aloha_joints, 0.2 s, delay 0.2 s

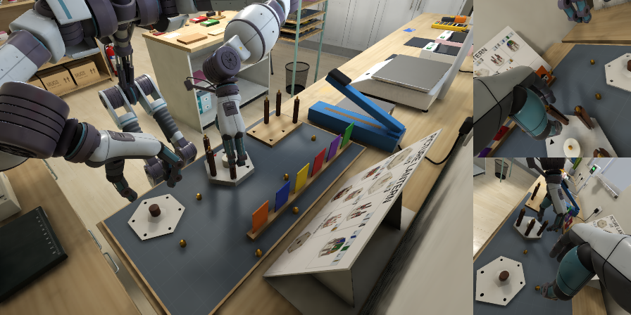R joints 93 57 -52 89 105 -83 -52, 742 -326 214, 0 0 -100, 17 99 0, 62, tips 21 17 153, 30 99 155, 5 99 155. L joints 121 30 -104 109 53 -56 67, 720 -73 122, 1 -3 -100, -89 45 -2, 42, tips 21 -26 153, 30 -89 154, 6 -89 154. Torso joints 426. Base. Camera 1161 -437 610, -57 49 -66, 70 71 -7
[2.113, 0.522, -1.818, 1.900, 0.929, -0.976, 1.173, 0.36, 0.021, -0.026, 0.153, 0.030, -0.089, 0.154, 0.006, -0.089, 0.154, 1.619, 0.989, -0.901, 1.550, 1.834, -1.455, -0.913, 0.52, 0.021, 0.017, 0.153, 0.030, 0.099, 0.155, 0.005, 0.099, 0.155, 0.426, 0.000, 0.000, 0.000]

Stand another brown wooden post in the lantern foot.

[2.141, 0.527, -1.795, 1.908, 0.974, -0.996, 1.151, 0.36, 0.021, -0.026, 0.153, 0.030, -0.090, 0.154, 0.006, -0.089, 0.154, 1.618, 0.989, -0.901, 1.550, 1.834, -1.455, -0.913, 0.52, 0.021, 0.017, 0.153, 0.030, 0.098, 0.155, 0.006, 0.099, 0.154, 0.426, 0.000, 0.000, 0.000]
